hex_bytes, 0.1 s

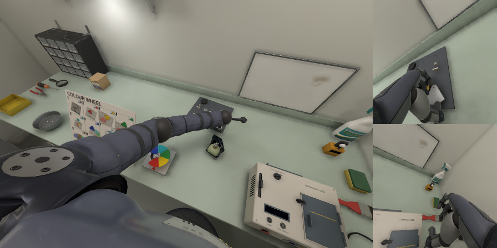R 522 397 98, 0 100 0, 75 0 66, 31, tips 16 15 107, 16 79 108, 7 44 74, -10 40 66, -21 39 59. L 199 680 519, 0 100 0, -11 0 -99, 28, tips 17 -17 107, 16 -76 108, 6 -44 66, -10 -41 59, -22 -41 54. Head 26 52. Camera 703, 0 79 62, 100 0 0

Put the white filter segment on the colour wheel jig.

800800800800800800AD38008008008008008008008008008008008008008008007F38017E4800800800DE0800800800800800800800800800800800800800800800800800
